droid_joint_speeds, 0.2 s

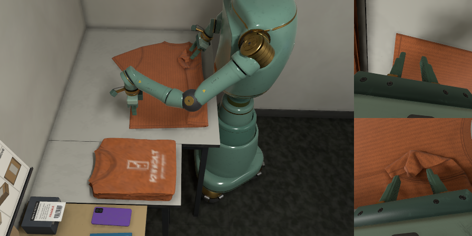R joints -38 53 -20 143 11 -72 79, 235 -276 65, 54 0 -84, 1 -100 0, 60. L joints 52 15 -46 67 81 -118 73, 540 162 80, 0 -1 -100, 1 -100 1, 34. Torso joints 395. Base. Camera 407 1237 1255, -4 -65 -76, -100 4 2

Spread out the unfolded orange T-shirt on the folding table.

[0.03, -0.01, -0.01, -0.03, 0.00, 0.02, -0.01, 0.45, 0.00, 0.00, 0.00, 0.01, 0.00, 0.00, 0.00, 0.69, 0.000, 0.000, 0.000, 0.00]
